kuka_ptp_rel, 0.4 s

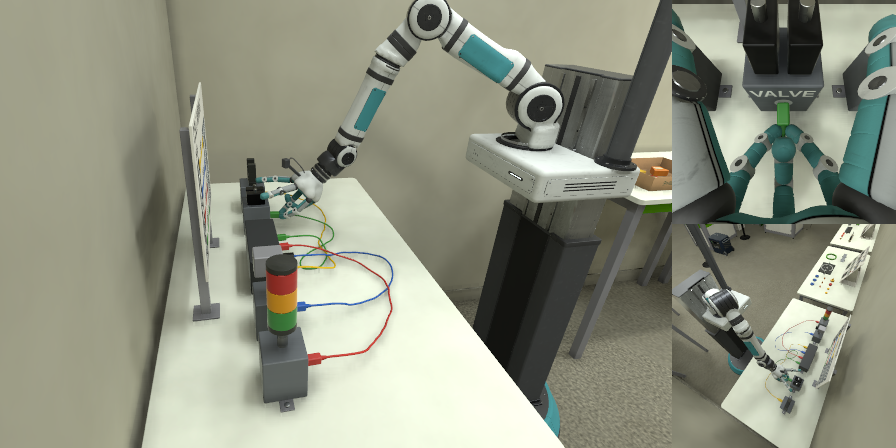R joints 20 52 106 -36 -24 163, 699 -169 50, 70 0 -71, -58 -59 -57, 88, tips 0 -125 122, 111 -36 130, 4 10 147, 12 -17 93, -11 -1 148. Torso joints 795. Base. Camera 838 958 597, -23 -86 -46, -97 24 5

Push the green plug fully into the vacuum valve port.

PTP_REL {A1 -0.17, A2 -0.03, A3 -0.48, A4 -0.39, A5 0.45, A6 0.60}
GRIP(86.4)
SET_middle({middle_x 1.0, middle_y -8.5, middle_z -5.1})
SET_little({little_x 8.2, little_y -3.9, little_z -5.1})
